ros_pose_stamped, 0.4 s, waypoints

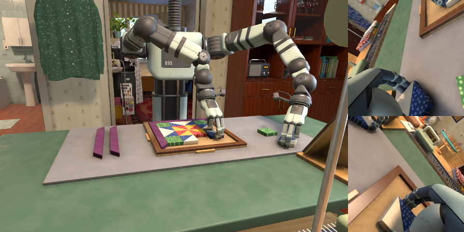R 525 76 26, 1 1 -100, 99 11 1, 45, tips 13 11 104, 20 68 105, 5 68 105, -8 36 47. L 604 299 22, 0 0 -100, -73 68 -1, 59, tips 13 -3 105, 20 -75 106, 5 -75 105, -8 -34 55. Base. Camera 1228 -172 297, -95 14 -28, 14 99 1
right_pose: {position: {x: 0.5245, y: 0.0764, z: 0.0263}, orientation: {x: 0.665, y: 0.747, z: 0.005, w: 0.001}}
right_gripper: {position: 0.0450}
right_thumb: {thumb_x: 0.0128, thumb_y: 0.0106, thumb_z: 0.1043}
right_index: {index_x: 0.0196, index_y: 0.0680, index_z: 0.1054}
right_middle: {middle_x: 0.0055, middle_y: 0.0683, middle_z: 0.1053}
right_ring: {ring_x: -0.0085, ring_y: 0.0358, ring_z: 0.0472}
left_pose: {position: {x: 0.6039, y: 0.2994, z: 0.0217}, orientation: {x: -0.401, y: 0.916, z: -0.003, w: 0.001}}
left_gripper: {position: 0.0593}
left_thumb: {thumb_x: 0.0126, thumb_y: -0.0034, thumb_z: 0.1048}
left_index: {index_x: 0.0198, index_y: -0.0753, index_z: 0.1056}
left_middle: {middle_x: 0.0052, middle_y: -0.0753, middle_z: 0.1051}
left_ring: {ring_x: -0.0081, ring_y: -0.0340, ring_z: 0.0553}
base: {forward: 0.0000, left: 0.0000, turn_left: 0.000}

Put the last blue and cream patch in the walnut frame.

right_pose: {position: {x: 0.5244, y: 0.0763, z: 0.0255}, orientation: {x: 0.665, y: 0.747, z: 0.004, w: 0.000}}
right_gripper: {position: 0.0476}
right_thumb: {thumb_x: 0.0128, thumb_y: 0.0094, thumb_z: 0.1043}
right_index: {index_x: 0.0197, index_y: 0.0698, index_z: 0.1056}
right_middle: {middle_x: 0.0055, middle_y: 0.0694, middle_z: 0.1053}
right_ring: {ring_x: -0.0084, ring_y: 0.0353, ring_z: 0.0476}
left_pose: {position: {x: 0.6038, y: 0.2991, z: 0.0216}, orientation: {x: -0.405, y: 0.914, z: -0.001, w: -0.003}}
left_gripper: {position: 0.0396}
left_thumb: {thumb_x: 0.0127, thumb_y: -0.0108, thumb_z: 0.1048}
left_index: {index_x: 0.0198, index_y: -0.0646, index_z: 0.1056}
left_middle: {middle_x: 0.0052, middle_y: -0.0665, middle_z: 0.1051}
left_ring: {ring_x: -0.0081, ring_y: -0.0342, ring_z: 0.0549}
base: {forward: 0.0000, left: -0.0001, turn_left: 0.000}
